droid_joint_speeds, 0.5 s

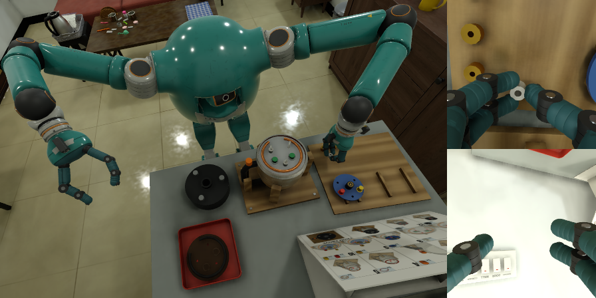R joints 103 131 -59 129 119 -36 -89, 479 -323 322, 75 39 -54, -46 89 0, 50, tips 0 -34 146, 12 33 147, -12 33 147. L joints 102 102 -80 127 -84 76 48, 401 338 56, -1 1 -100, 100 -1 -1, 3, tips 0 11 146, 12 -10 147, -12 -10 147. Torso joints 375. Base. Camera 745 -34 784, -54 1 -84, 19 97 -11

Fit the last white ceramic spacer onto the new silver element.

[0.00, 0.00, 0.00, 0.00, 0.00, 0.00, 0.00, 0.61, 0.000, 0.000, 0.000, 0.000, 0.000, 0.000, 0.000, 0.000, 0.000, 0.34, 0.07, 0.38, -0.15, 0.46, 0.59, 0.17, 1.00, 0.000, 0.000, 0.000, 0.000, 0.000, 0.000, 0.000, 0.000, 0.000, 0.000, 0.000, 0.000, 0.000]
